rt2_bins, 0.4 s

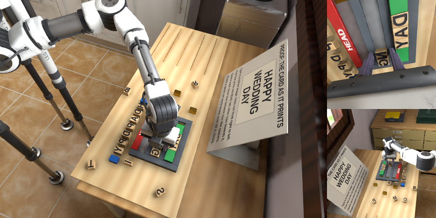R 744 136 50, -1 0 -100, 96 28 -1, 40. Base. Camera 897 -122 710, -28 49 -82, 81 58 7

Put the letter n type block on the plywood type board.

0 128 128 123 128 128 128 163 128 128 128
